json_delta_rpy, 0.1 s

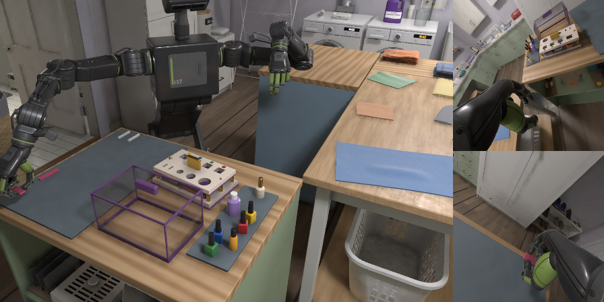R 575 -632 62, 2 1 -100, 64 -77 0, 5, tips 18 32 106, 18 61 108, 6 44 65, -10 42 57, -21 41 52. L 400 249 204, 1 0 -100, -91 42 -1, 32, tips 15 -23 124, 24 -70 125, 7 -70 125, -10 -41 66, -21 -39 60. Base. Camera 1575 -387 698, -81 31 -50, 35 94 1

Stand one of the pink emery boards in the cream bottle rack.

{"right": {"position": {"x": -2.2, "y": 10.5, "z": 9.0}, "rotation": {"roll": 1.4, "pitch": -2.1, "yaw": -0.3}, "grip": 0.00}, "left": {"grip": 0.34}}
